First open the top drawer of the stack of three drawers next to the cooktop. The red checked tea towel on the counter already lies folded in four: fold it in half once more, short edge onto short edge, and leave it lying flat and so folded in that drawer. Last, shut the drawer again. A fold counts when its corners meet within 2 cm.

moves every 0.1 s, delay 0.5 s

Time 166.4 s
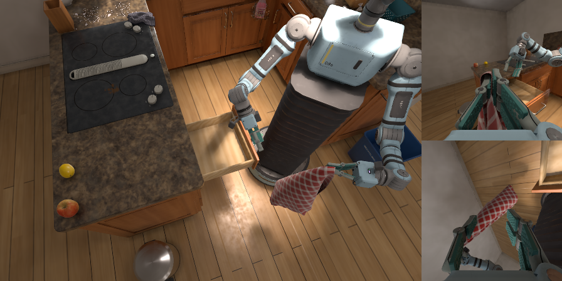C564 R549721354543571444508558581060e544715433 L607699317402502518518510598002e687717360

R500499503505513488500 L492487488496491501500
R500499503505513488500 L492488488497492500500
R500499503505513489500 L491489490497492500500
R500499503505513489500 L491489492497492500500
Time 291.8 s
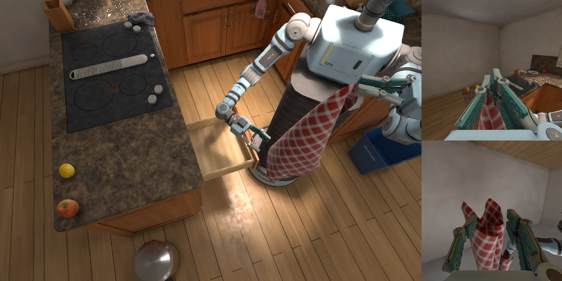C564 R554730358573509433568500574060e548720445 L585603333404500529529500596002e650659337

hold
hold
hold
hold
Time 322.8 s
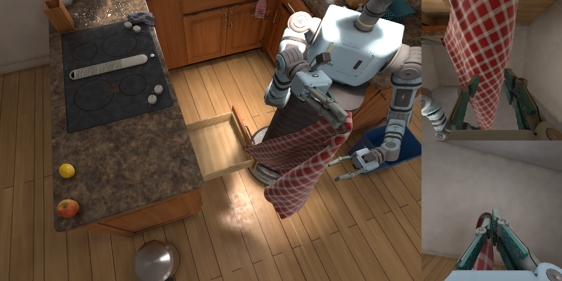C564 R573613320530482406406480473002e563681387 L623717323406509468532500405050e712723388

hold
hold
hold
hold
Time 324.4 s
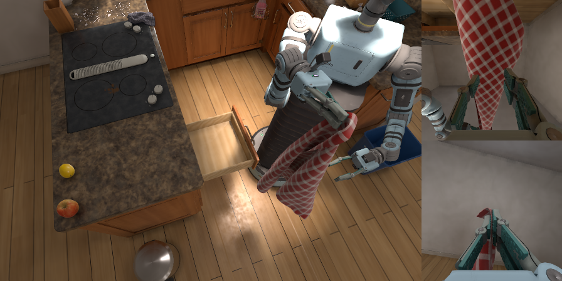C564 R573613320530482406406480473002e563681387 L623717323406509468532500405050e712723388

hold
hold
hold
hold
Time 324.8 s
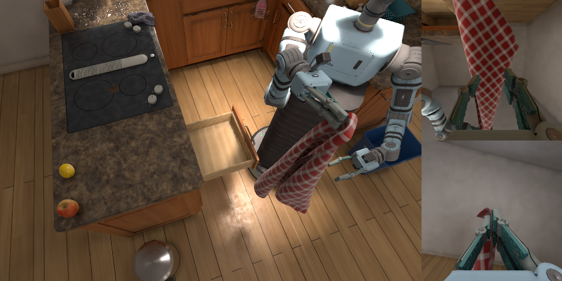C564 R573613320530482406406480473002e563681387 L623717323406509468532500405050e712723388

hold
hold
hold
hold
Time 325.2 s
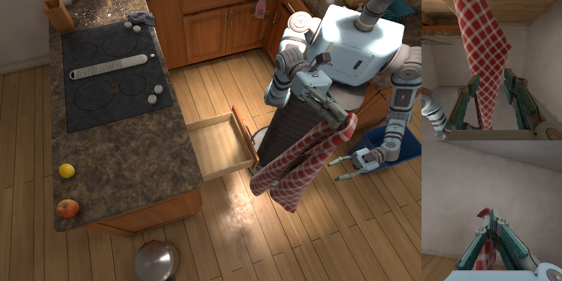C564 R573613320530482406406480473002e563681387 L623717323406509468532500405050e712723388

hold
hold
hold
hold
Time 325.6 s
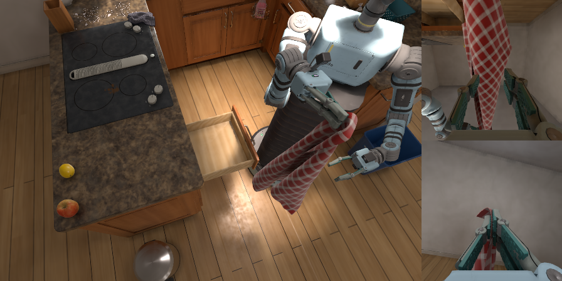C564 R573613320530482406406480473002e563681387 L623717323406509468532500405050e712723388

hold
hold
hold
hold
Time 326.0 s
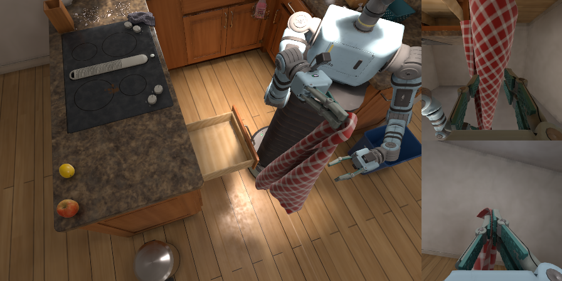C564 R573613320530482406406480473002e563681387 L623717323406509468532500405050e712723388

hold
hold
hold
hold
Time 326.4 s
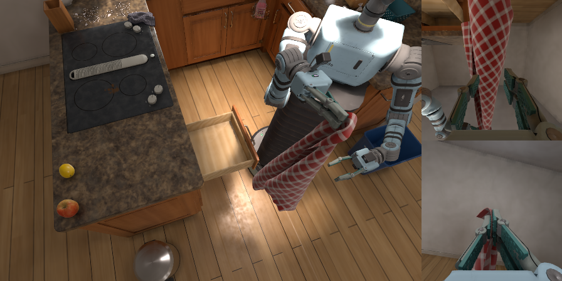C564 R573613320530482406406480473002e563681387 L623717323406509468532500405050e712723388

hold
hold
hold
hold
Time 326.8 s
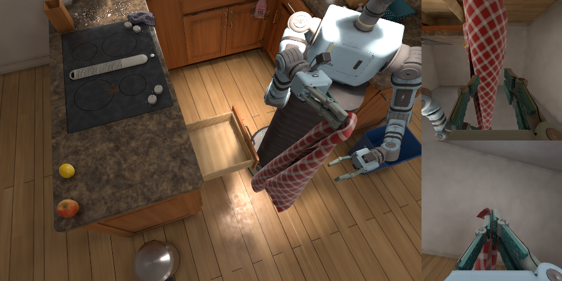C564 R573613320530482406406480473002e563681387 L623717323406509468532500405050e712723388

hold
hold
hold
hold
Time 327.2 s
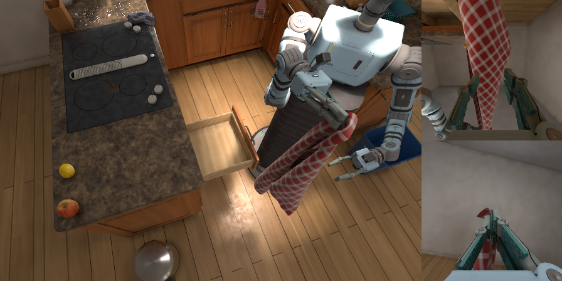C564 R573613320530482406406480473002e563681387 L623717323406509468532500405050e712723388

hold
hold
hold
hold
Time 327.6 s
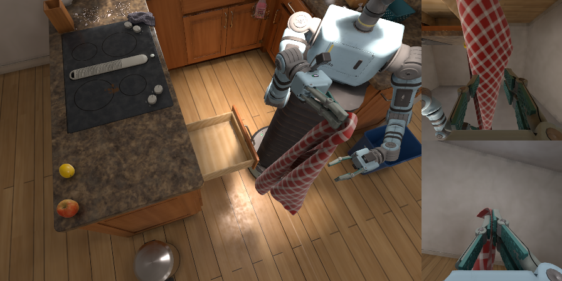C564 R573613320530482406406480473002e563681387 L623717323406509468532500405050e712723388

hold
hold
hold
hold
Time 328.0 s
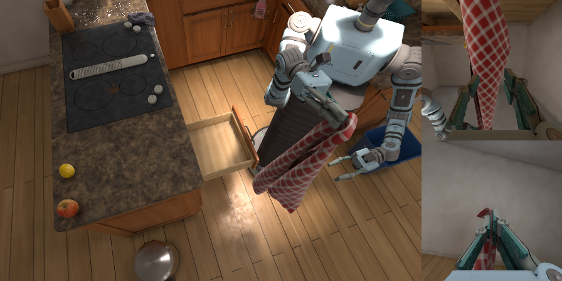C564 R573613320530482406406480473002e563681387 L623717323406509468532500405050e712723388

hold
hold
hold
hold
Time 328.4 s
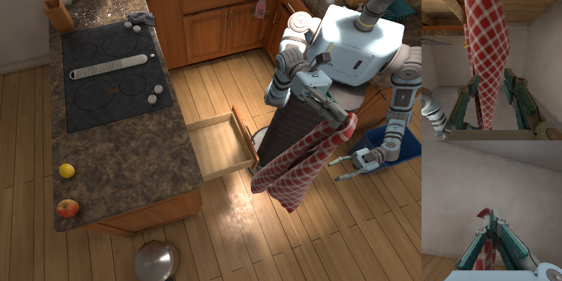C564 R573613320530482406406480473002e563681387 L623717323406509468532500405050e712723388

hold
hold
hold
hold
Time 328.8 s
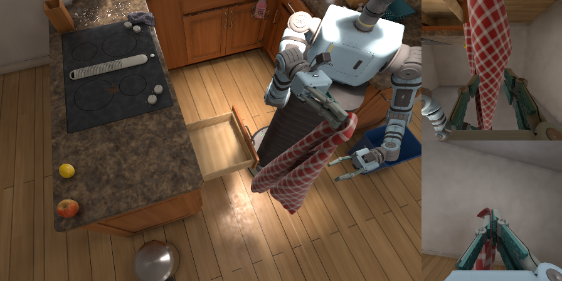C564 R573613320530482406406480473002e563681387 L623717323406509468532500405050e712723388

hold
hold
hold
hold
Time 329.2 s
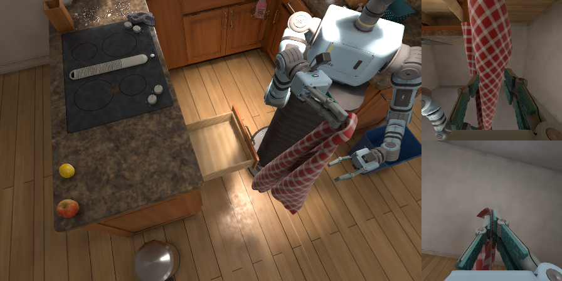C564 R573613320530482406406480473002e563681387 L623717323406509468532500405050e712723388

hold
hold
hold
hold
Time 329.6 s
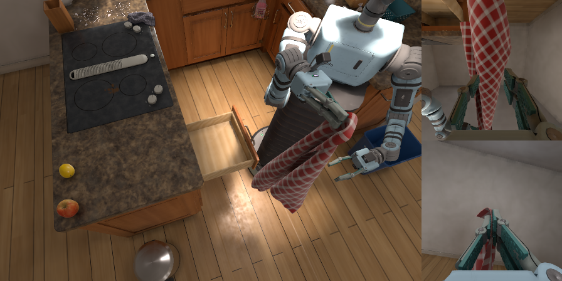C564 R573613320530482406406480473002e563681387 L623717323406509468532500405050e712723388

hold
hold
hold
hold
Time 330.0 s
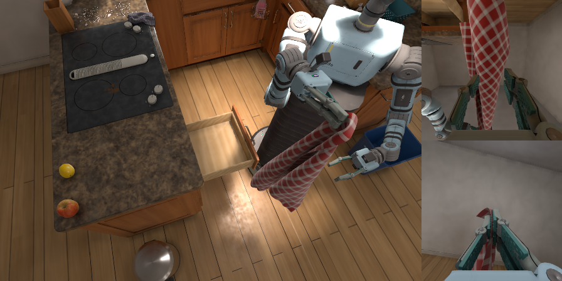C564 R573613320530482406406480473002e563681387 L623717323406509468532500405050e712723388

hold
hold
hold
hold
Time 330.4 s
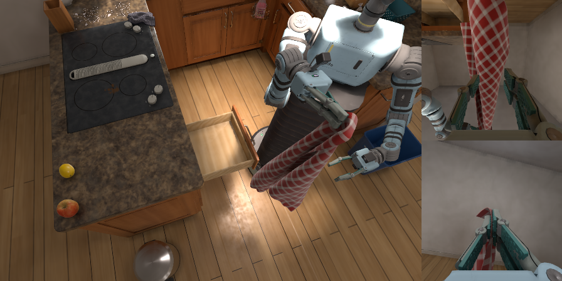C564 R573613320530482406406480473002e563681387 L623717323406509468532500405050e712723388

hold
hold
hold
hold
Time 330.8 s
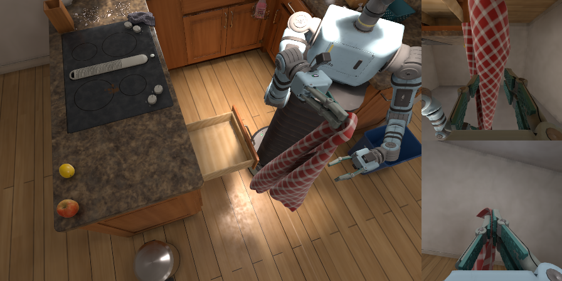C564 R573613320530482406406480473002e563681387 L623717323406509468532500405050e712723388

hold
hold
hold
hold
